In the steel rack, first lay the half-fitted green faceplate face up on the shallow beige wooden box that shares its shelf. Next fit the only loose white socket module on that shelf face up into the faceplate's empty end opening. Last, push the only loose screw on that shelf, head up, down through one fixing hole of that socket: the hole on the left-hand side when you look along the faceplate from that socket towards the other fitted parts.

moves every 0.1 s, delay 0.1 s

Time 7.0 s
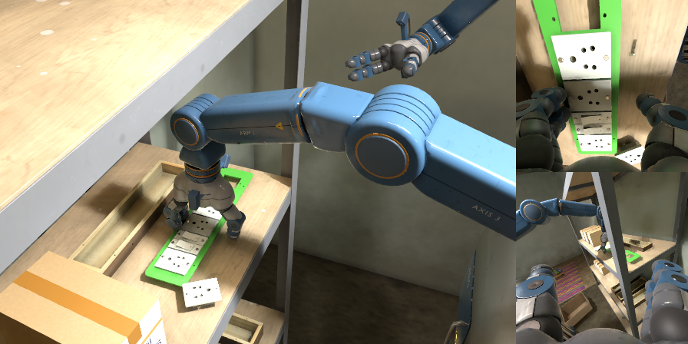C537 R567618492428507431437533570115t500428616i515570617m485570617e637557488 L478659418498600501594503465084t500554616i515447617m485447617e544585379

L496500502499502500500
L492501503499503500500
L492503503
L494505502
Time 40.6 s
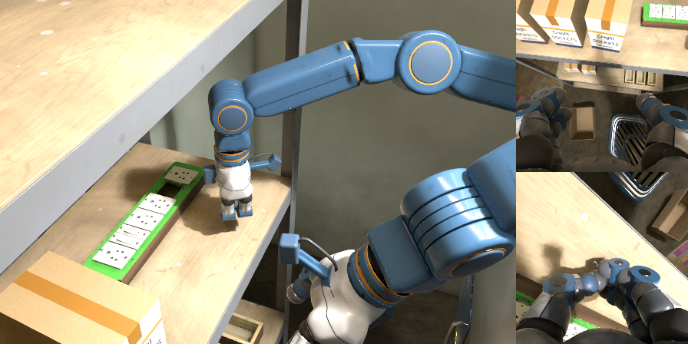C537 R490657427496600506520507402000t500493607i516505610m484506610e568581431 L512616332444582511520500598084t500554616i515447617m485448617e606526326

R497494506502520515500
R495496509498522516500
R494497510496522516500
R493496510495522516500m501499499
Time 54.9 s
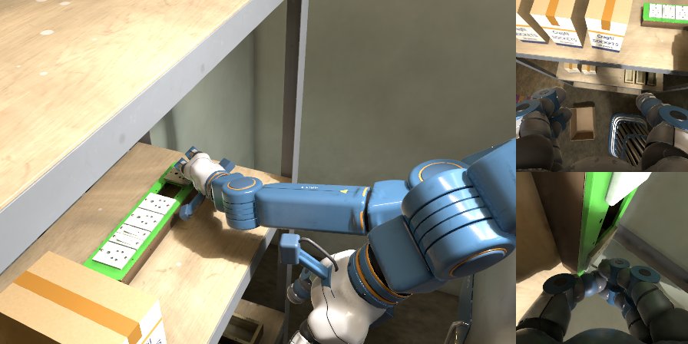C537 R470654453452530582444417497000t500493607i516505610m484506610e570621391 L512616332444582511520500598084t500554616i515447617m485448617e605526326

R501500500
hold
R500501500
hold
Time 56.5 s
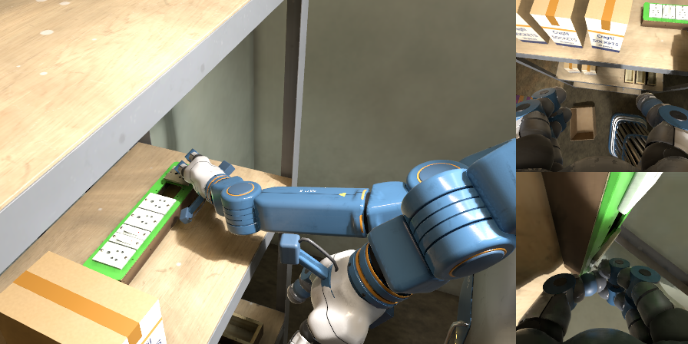C537 R470655452452526584442419493000t500493607i516505610m484506610e570622392 L512616332444582511520500598084t500554616i515447617m485448617e605526326

R500500499505500498500
R501500499504500498500
R501500498503500498500
R500500498503500499500e500499502
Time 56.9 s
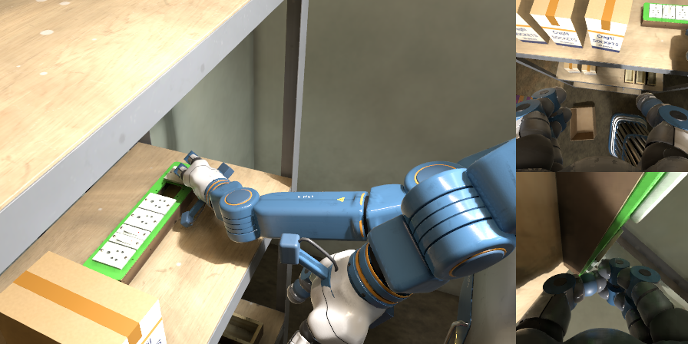C537 R470655452453523585440421488000t500493607i516505610m484506610e570624393 L512616332444582511520500598084t500554616i515447617m485448617e605526326

R500500499502500499500e499497502
Re499498501
Rt500504497i500496497m501496497
Rt500502499i500498498m501497498
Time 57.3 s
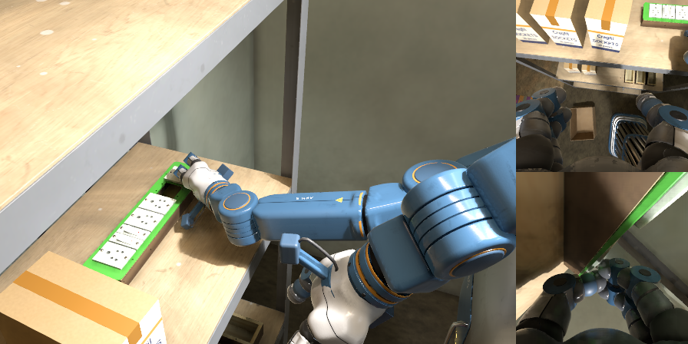C537 R470655452453522586439422487000t500493607i516505610m484506610e569623393 L512616332444582511520500598084t500554616i515447617m485448617e606526326

Rt500501500i500499499m500498499
hold
R500500501
R500500501501500500500
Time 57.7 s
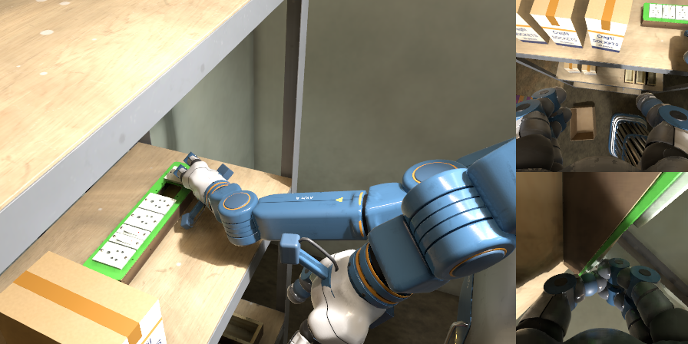C537 R470655452453522586439422487000t500494607i516505610m484505610e569623393 L512616331444582511520500598084t500554616i515447617m485448617e606526326

R500500501
R500500502t500501499i499498499
Rt500502498m501497498
Ri499497498
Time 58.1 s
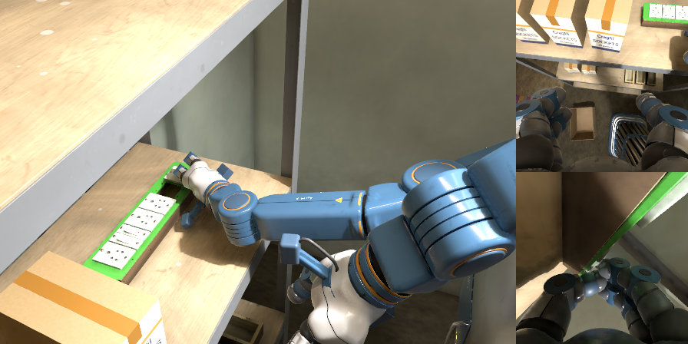C537 R470655452453521586439422486000t500494607i516505610m484505610e569623394 L512616331444582511520500598084t500554616i515447617m485448617e606526326

Ri500498499
Rt500501500i500499499m501498499
hold
hold
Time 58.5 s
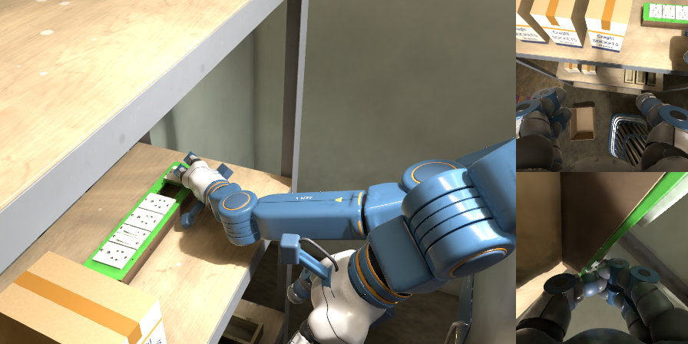C537 R470655452453521586439422486000t500494607i516504610m484505610e569623394 L512616331444582511520500598084t500554616i515447617m485448617e606526326

hold
Rt500502499i500498499m501497498
Rt500502498i499497498
R500500501t500503498m501496497
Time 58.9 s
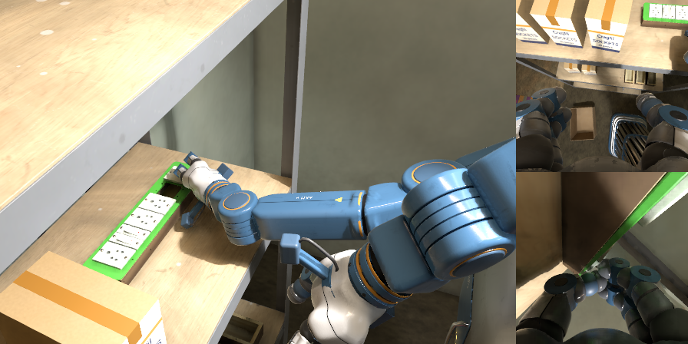C537 R470655452453521586439422486000t500494607i516505610m484505610e569623394 L512616331444582511520500598084t500554616i515447617m485448617e606526326

hold
hold
Rt500501499i499498498m501498498
hold
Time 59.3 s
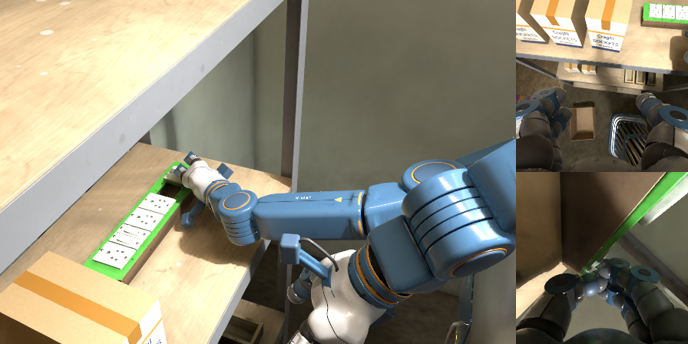C537 R470655453453521586439422486000t500494607i516505610m484505610e569623394 L512616331444582511520500598084t500554616i515447617m485448617e606526326

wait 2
Rt500502499
Ri499497498m501497498
hold
Rt500503498i499496498m501496497
Ri499496497
Rt500502499i500497498m501497498
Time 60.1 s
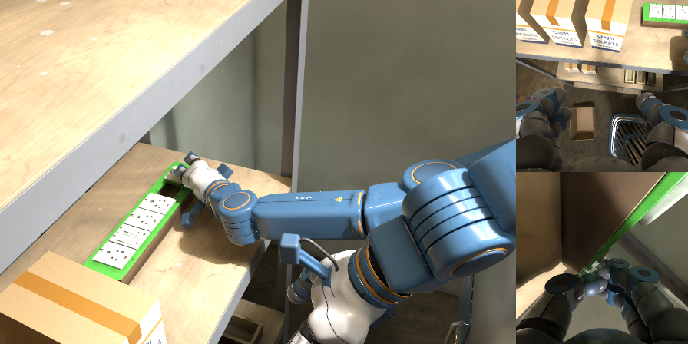C537 R470655452453521586439422486000t500495607i515504610m484505610e569623394 L512616331444582511520500598084t500554616i515447617m485448617e606526326

R501500499t500502498m501496497
Rm501497498
R500500498t500501499i499498498
R500500498
